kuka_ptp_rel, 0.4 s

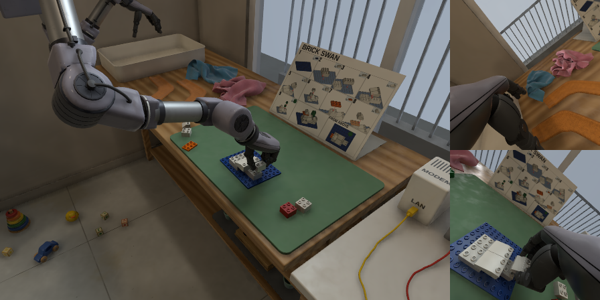R joints -21 48 93 41 -34 9, 382 -538 72, 1 0 -100, 100 -4 1, 26, tips 15 25 124, 22 66 125, 5 66 125, -12 42 56, -28 39 51. L joints -1 3 135 3 -97 3, 414 279 262, 0 0 -100, -100 0 0, 96, tips 15 12 123, 26 -105 124, 5 -106 125, -16 -106 122, -40 -102 103. Torso joints 545. Base. Camera -88 -1041 631, 46 66 -60, 82 -57 -1

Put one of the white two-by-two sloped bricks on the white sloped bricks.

R: PTP_REL {A1 0.14, A2 -0.81, A3 -0.48, A4 -0.99, A5 0.07, A6 0.21}
R: GRIP(10.7)
L: PTP_REL {A1 -0.03, A2 -0.09, A3 0.01, A4 -0.06, A5 0.01, A6 -0.06}
